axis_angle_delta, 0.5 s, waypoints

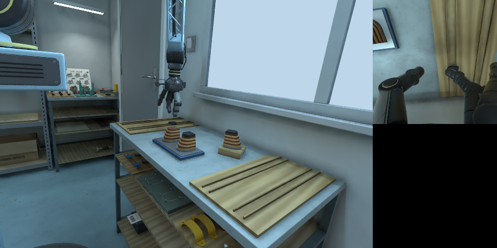R 670 233 109, 0 2 -100, 15 99 2, 50, tips 0 -38 176, 30 124 157, 0 35 178, -30 125 156. Base. Camera 134 -631 307, 57 78 -25, 81 -58 7

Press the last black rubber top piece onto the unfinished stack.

position: 4.6 6.2 -4.0; rotation: 0.14 -0.11 -0.98 4.3; gripper: 5.1; thumb: 0.0 0.0 0.0; index: 0.0 0.0 0.0; middle: 0.0 0.0 0.0; ring: 0.0 0.0 0.0
base: 0.0 0.0 0.0
